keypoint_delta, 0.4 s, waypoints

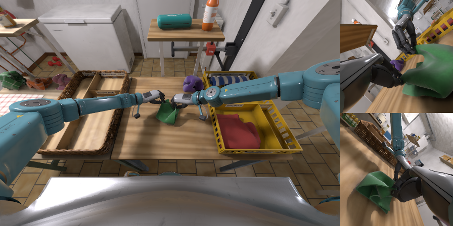R 35 508 366, -24 95 21, -89 -30 33, 0, tips 15 43 122, 20 55 125, 4 51 123. L -43 533 427, 51 82 27, -72 58 -38, 0, tips 15 -37 126, 22 -52 126, 5 -46 124. Base. Head 0 57. Camera 582, 0 84 54, 100 0 0

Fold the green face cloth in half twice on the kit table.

R500500500t502510496i500492497m500500499 L503505501t501496498i499498499m499492501 B500500500
